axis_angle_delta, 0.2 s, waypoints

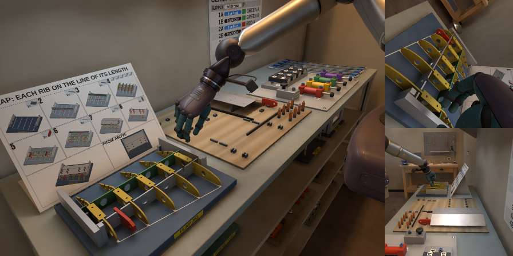R 515 164 113, 28 3 -96, 1 100 3, 24, tips 14 27 124, 23 67 125, 6 66 125, -10 40 66, -21 39 59. Base. Camera 76 590 444, 63 -62 -46, -72 -69 -7

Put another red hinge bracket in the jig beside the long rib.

position: 0.7 -7.0 0.0; rotation: -0.61 0.79 0.06 0.3; thumb: 0.0 0.1 0.0; index: 0.0 -0.1 0.0; middle: 0.0 -0.1 0.0; ring: 0.0 0.0 0.0; little: 0.0 0.0 0.0
base: 0.0 0.0 0.0
